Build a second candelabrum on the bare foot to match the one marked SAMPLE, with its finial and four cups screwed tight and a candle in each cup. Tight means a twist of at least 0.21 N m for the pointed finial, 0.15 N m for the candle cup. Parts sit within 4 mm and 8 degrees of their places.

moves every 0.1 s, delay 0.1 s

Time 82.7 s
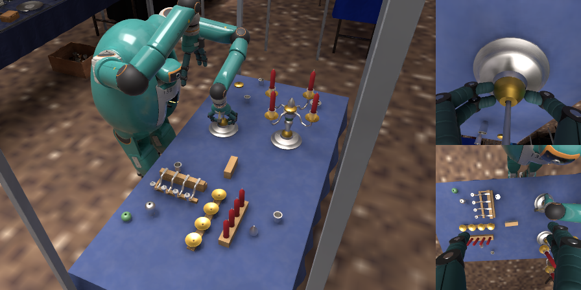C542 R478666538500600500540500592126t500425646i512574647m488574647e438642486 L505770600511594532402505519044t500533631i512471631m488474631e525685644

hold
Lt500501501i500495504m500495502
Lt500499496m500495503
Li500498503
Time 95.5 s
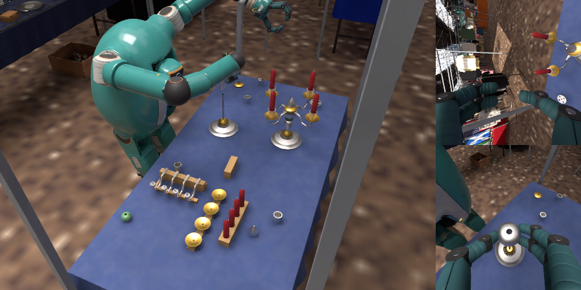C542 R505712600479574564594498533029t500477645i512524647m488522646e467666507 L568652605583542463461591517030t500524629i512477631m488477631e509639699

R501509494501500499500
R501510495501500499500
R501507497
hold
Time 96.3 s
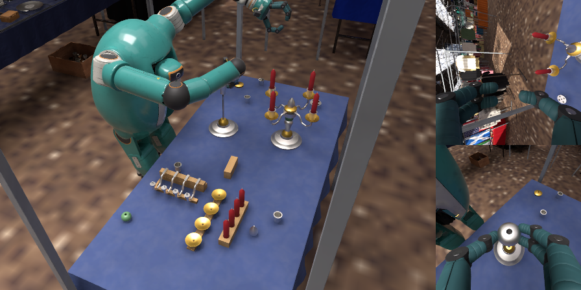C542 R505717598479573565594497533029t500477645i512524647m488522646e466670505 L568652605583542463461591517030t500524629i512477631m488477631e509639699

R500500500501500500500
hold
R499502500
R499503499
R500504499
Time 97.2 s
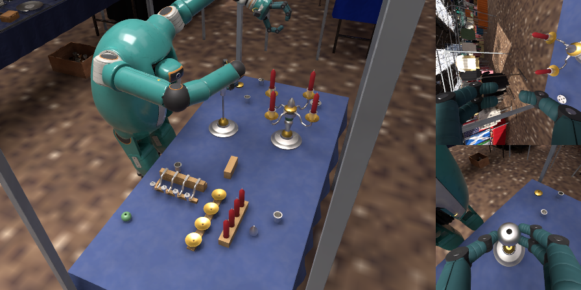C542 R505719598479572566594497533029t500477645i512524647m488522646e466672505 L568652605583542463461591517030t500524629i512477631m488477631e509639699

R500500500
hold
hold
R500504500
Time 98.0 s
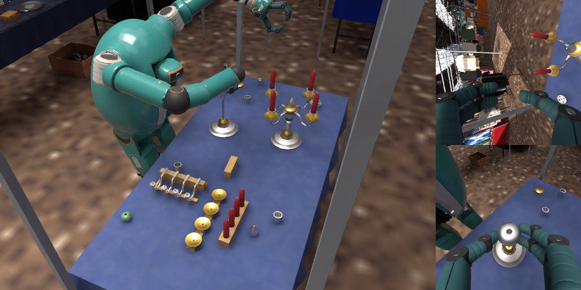C542 R505725598479572566594497533029t500477645i512524647m488522646e466674505 L568652605583542463461591517030t500524629i512477631m488477631e509639699

R500525500e500513502
R499526499e500515502
R499526499e499514502
R500526500
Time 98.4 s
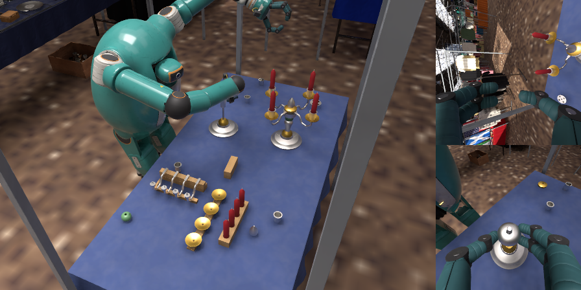C542 R505735598479572566594497533029t500477645i512524647m488522646e466680506 L568652605583542463461591517030t500524629i512477631m488477631e509639699

R500526500
R500526499
R500523499
R500518500
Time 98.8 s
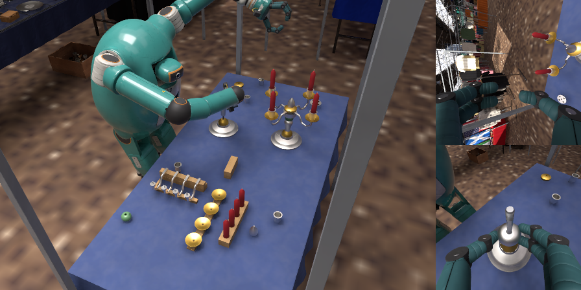C542 R505748598479572566594497533029t500477645i512524647m488522646e466687508 L568652605583542463461591517030t500524629i512477631m488477631e509639699

R500512500
R500506500
R500503500t500518493i500484495m500484494
Rt500506499i500494499m500495499
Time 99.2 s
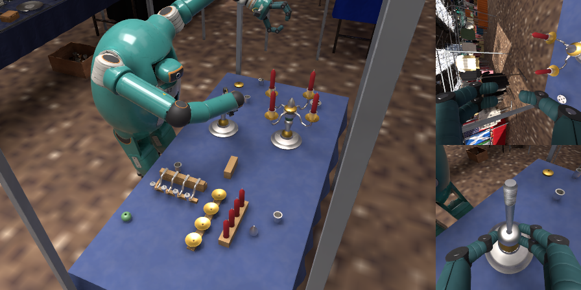C542 R505753598479572566594497533029t500477645i512524647m488522646e465691509 L568652605583542463461591517030t500524629i512477631m488477631e509639699

Rt500499500i500501500m500501500
Rt500498500i500502500m500502500
Rt500497500i500503500m500503500
Rt500497500i500504500m500504500
Rt500489500i500511500m500513500
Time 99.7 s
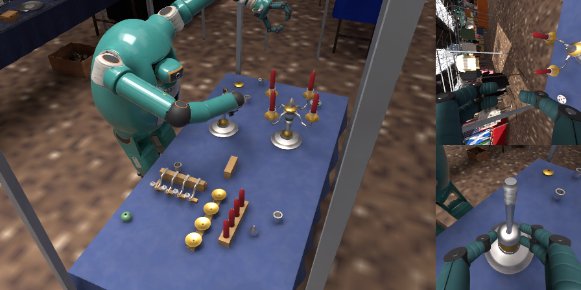C542 R505753598479572566594497533036t500473645i512527647m488524647e465691509 L568652605583542463461591517030t500524629i512477631m488477631e509639699

Rt500491500i500509500m500511500
Rt500493500
hold
hold
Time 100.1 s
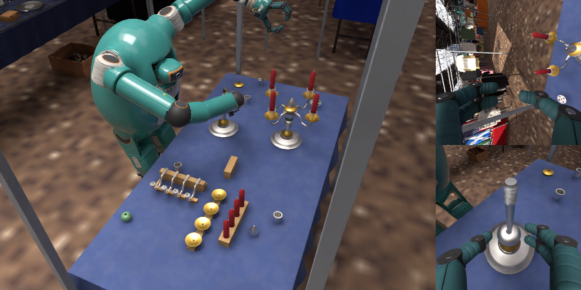C542 R505753598479572566594497533055t500464645i512536647m488535647e465691509 L568652605583542463461591517030t500524629i512477631m488477631e509639699

Rt500499500
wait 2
R501496496
R503491492
R504485487e499488492
R504482482499500500500t500497500i500503500m500503500
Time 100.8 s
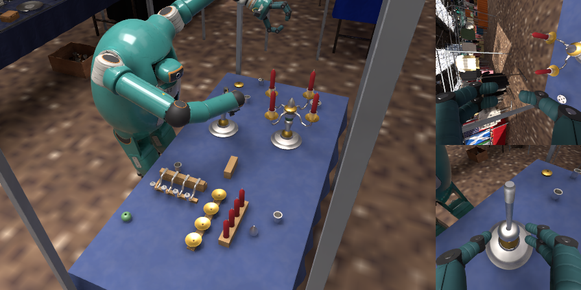C542 R506751595480572566594497533056t500463645i512536647m488536647e465690508 L568652605583542463461591517030t500524629i512477631m488477631e509639699

R500482474498500500500
R495483468498501499500m500503500
R486489460497501499500
R479494455495502500500e473483468
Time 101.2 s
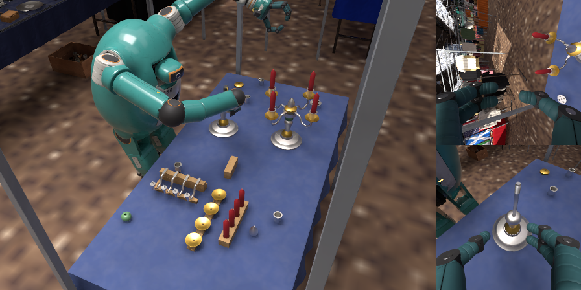C542 R505743583481574564595497532061t500461645i512539647m488538647e461684501 L568652605583542463461591517030t500524629i512477631m488477631e509639699

R477497452494502500500e470482469
R478499451494502499500e468485471
R477501450495502500500e465488473
R476501449495502500500e464488475
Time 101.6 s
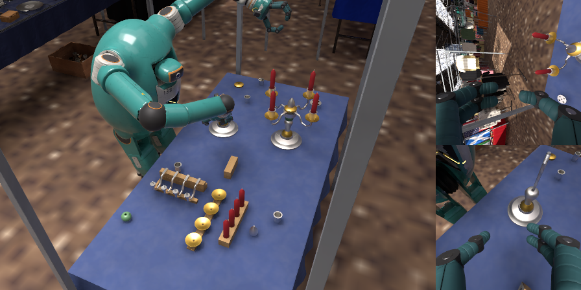C542 R496742562484580558596498528061t500460645i512539647m488539647e448677487 L568652605583542463461591517030t500524629i512477631m488477631e509639699

R475499450494502499500e462486478
R475501451494502499500e462487481
R476502452494502500500e464488484
R478508455495502500500e468492488
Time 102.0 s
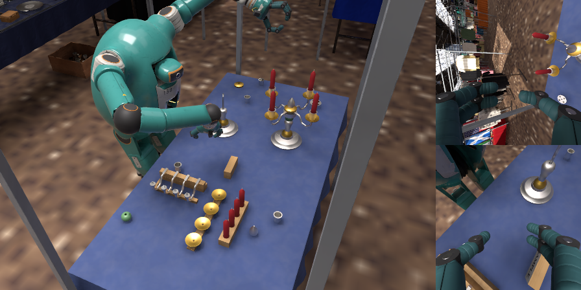C542 R485743540488585552597498525061t500460645i512539647m488539647e431671477 L568652605583542463461591517030t500524629i512477631m488477631e509639699

R484514465495502500500
R489518476495501499500
R493519487497501500500
R497514494498501500500
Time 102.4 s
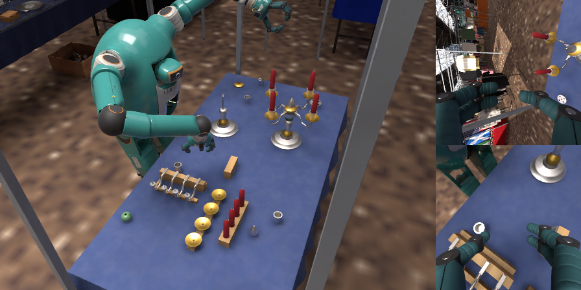C542 R478749526489588546597500523061t500460645i512539647m488539647e421670473 L568652605583542463461591517030t500524629i512477631m488477631e509639699

R500507499
R500502500
R500500500
hold
B499500500
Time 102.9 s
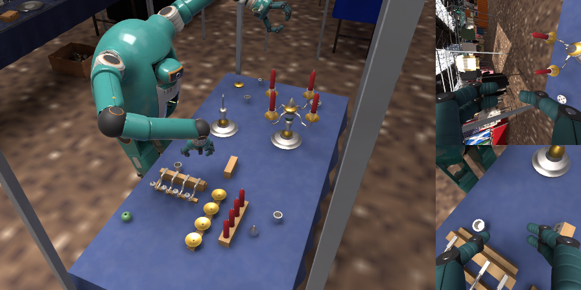C542 R478752525490588545598500522061t500460645i512539647m488539647e420671472 L568652605583542463461591517030t500524629i512477631m488477631e509639699

B492497500
B479491500
B465486501
B454482501
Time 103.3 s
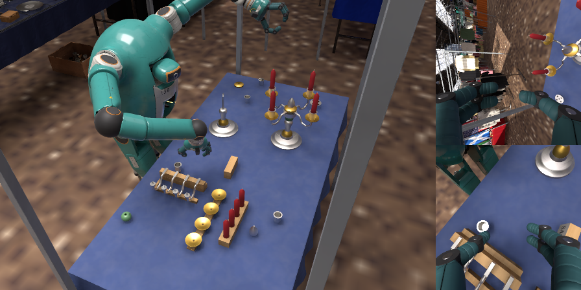C542 R473752525489588545597501522061t500460645i512539647m488539647e416671473 L564653605582543463461590517030t500524629i512477631m488477631e505639699

B448480501
B450480500
B457483500
B468487500
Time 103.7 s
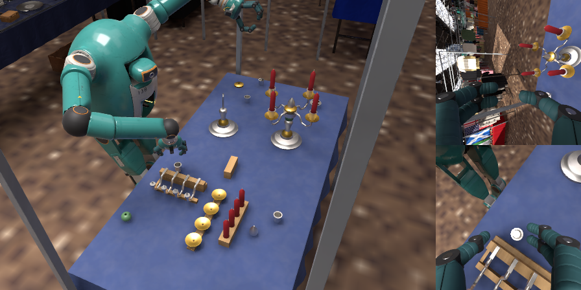C542 R448752527490589545597500522061t500460645i512539647m488539647e394671473 L538652606583542463462591517030t500524629i512477631m488477631e482639700

B483493501
hold
hold
hold
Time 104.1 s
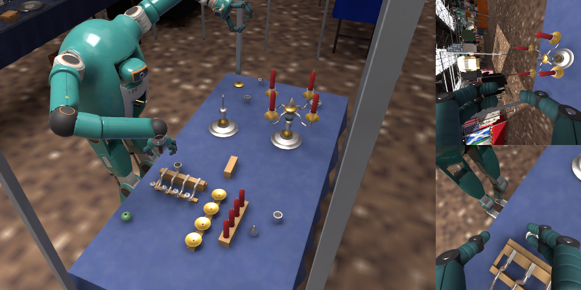C542 R442752527490589545597500523061t500460645i512539647m488539647e384671474 L531652607583542463461591517030t500524629i512477631m488477631e472639701

hold
hold
hold
hold
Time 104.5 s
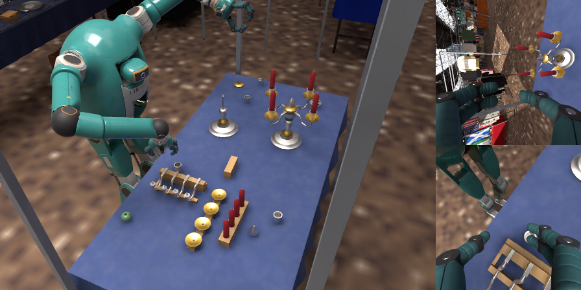C542 R442752527490589545597500523061t500460645i512539647m488539647e385671474 L532652607583542463461591517030t500524629i512477631m488477631e473639701

hold
hold
hold
R496495491499500500500
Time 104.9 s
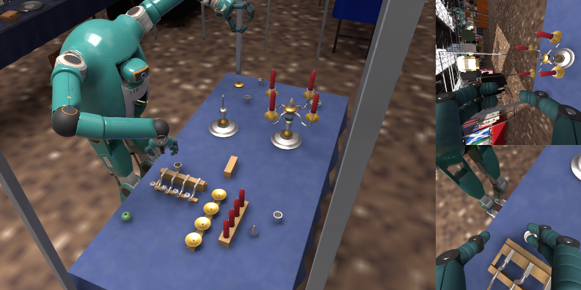C542 R442752527490588545597500523061t500460645i512539647m488539647e385671474 L532652607583542463461591517030t500524629i512477631m488477631e473639701

R492489480498501500500
R486483470496502499500
R481480462495502499500
R478483456495502499500
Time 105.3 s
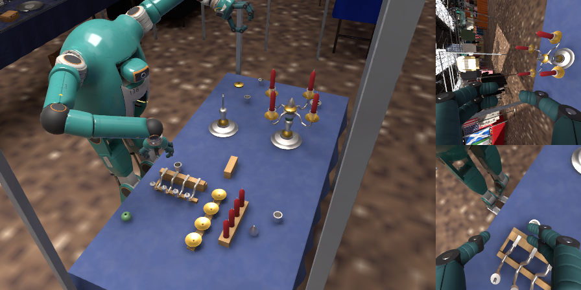C542 R438747517491591542598500521061t500460645i512539647m488539647e378667472 L532652607583542463461591517030t500524629i512477631m488477631e472639701

R477488452495502500500
R477495451495502500500
R477500452495502499500e474489501
R477503452494502499500e478490502
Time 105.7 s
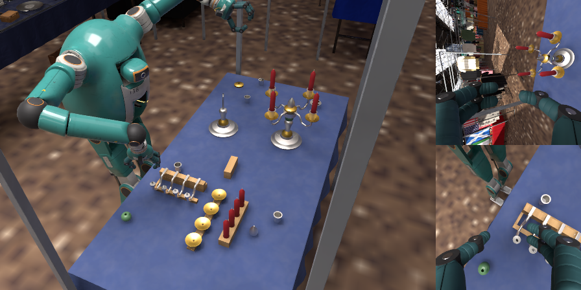C542 R428742496494593535598500518061t500460645i512539647m488539647e364661471 L532652607583542463461591517030t500524629i512477631m488477631e472639701

R479505455494502500500
R480512458494502500500
R482522464495502499500
R485525470495502499500
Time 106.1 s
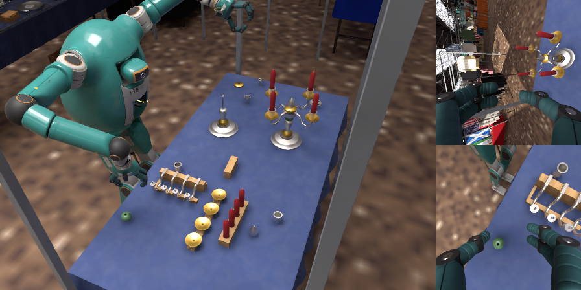C542 R419747477496596528599500515061t500460645i512539647m488539647e355659472 L532652607583542463461591517030t500524629i512477631m488477631e472639701

R488525475496502500500
R491522480496501500500
R493518484497501499500
R494513488498501499500
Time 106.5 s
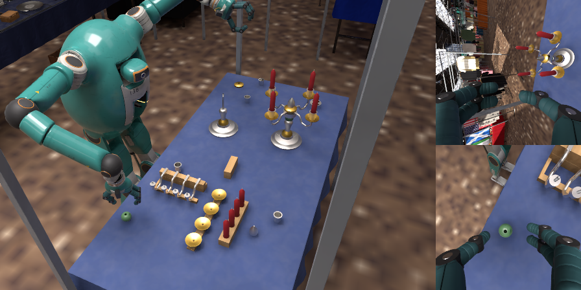C542 R414757466497597522599500512061t500460645i512539647m488539647e354662472 L532652607583542463461591517030t500524629i512477631m488477631e473639701

R496509492
R498505497499500500500
R500502499
hold
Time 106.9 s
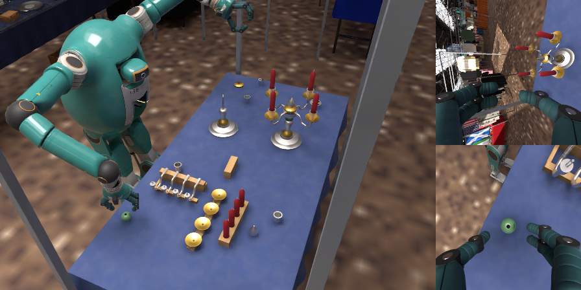C542 R413760463498598521599500512061t500460645i512539647m488539647e354663471 L532652607583542463461591517030t500524629i512477631m488477631e473639701

hold
hold
R500509501
R499519501
R498526502
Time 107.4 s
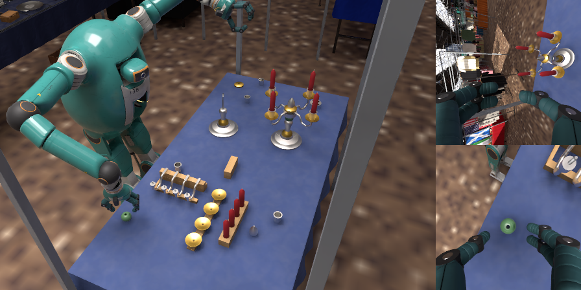C542 R413763463498598521599500512061t500460645i512539647m488539647e355664471 L532652607583542463461591517030t500524629i512477631m488477631e473639701

R499526502
R499522503 L500500500
R499515502e508505499
R499509501e505502500
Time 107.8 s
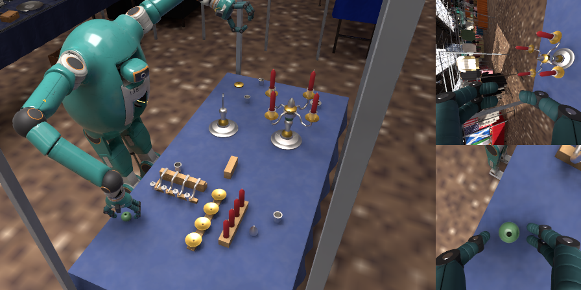C542 R412773464498598521599500512061t500460645i512539647m488539647e358670471 L532652607583542463461591517030t500524629i512477631m488477631e473639701

R500505500
hold
hold
hold
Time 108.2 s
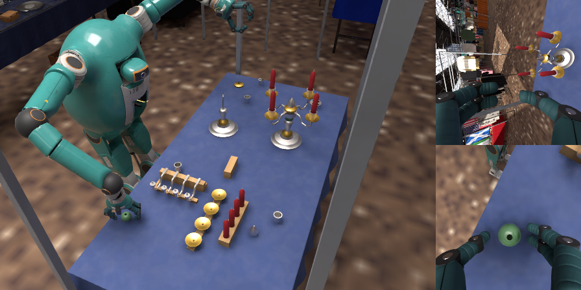C542 R412775464498598521599500512061t500460645i512539647m488539647e359670471 L532652607583542463461591517030t500524629i512477631m488477631e472639701

Rt500505500i500495500m500495500
hold
Rt500505500i500495500m500495500
Rt500505500i500495500m500495500
Rt500505500i500495500m500495500
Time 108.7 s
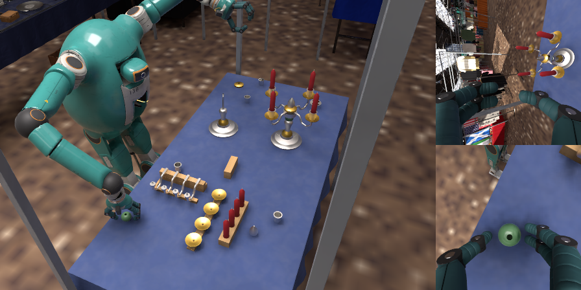C542 R412775464498598521599500512053t500465645i512535647m488535647e359670471 L532652607583542463461591517030t500524629i512477631m488477631e472639701

Rt500505500i500495500m500495500
Rt500505500i500494500m500495500
Rt500505500i500494500m500495500
Rt500505500i500494500m500495500
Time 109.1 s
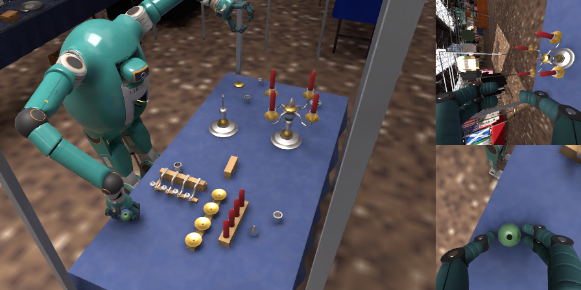C542 R412775464498598521599500512043t500469645i512530647m488530647e359670471 L532652607583542463461591517030t500524629i512477631m488477631e472639701

Rt500505500i500494500m500495500
Rt500505500i500494500m500495500
Rt500499500i500499500m500495500
Rt500505499i500495499m500496499
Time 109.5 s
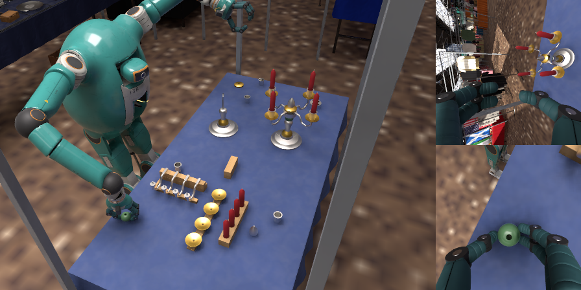C542 R412775464498598521599500512032t500475646i512524647m488524647e359670471 L532652607583542463461591517030t500524629i512477631m488477631e472639701

Rt500515495i500488496m500490497
R500500500t500525490i500481493m500484494
R500499500t500526488i500480492m500481493
R500496500t500526489i500479492m500480493
